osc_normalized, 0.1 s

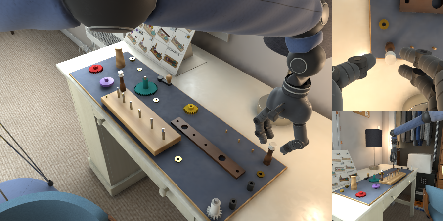R 913 -606 111, 0 0 -100, -18 98 0, 36, tips 0 -30 176, 15 28 178, -15 29 178. Base. Camera 402 -949 701, 33 67 -66, 89 -45 -1

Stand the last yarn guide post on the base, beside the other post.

[0.000, 0.000, -0.021, 0.000, 0.000, 0.000, 0.52, 0.000, 0.000, 0.000, 0.000, 0.000, 0.000, 0.000, 0.000, 0.000, 0.000, 0.000, 0.000]
